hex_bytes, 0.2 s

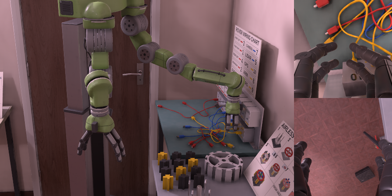R -154 654 1141, 0 100 0, 96 0 -29, 126, tips 18 -74 147, 18 74 147, -18 74 147, -18 -74 147. L 434 833 1712, 1 100 -1, 12 1 99, 21, tips 18 19 147, 18 -18 147, -18 -15 146, -18 15 146. Base. Camera 918, 0 37 93, 100 -1 0

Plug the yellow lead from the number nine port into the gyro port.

8038078008008008000008008008008008008008008008008008008008097B980A7FC8019B9D4C800800800800800800800800800800800800800800800
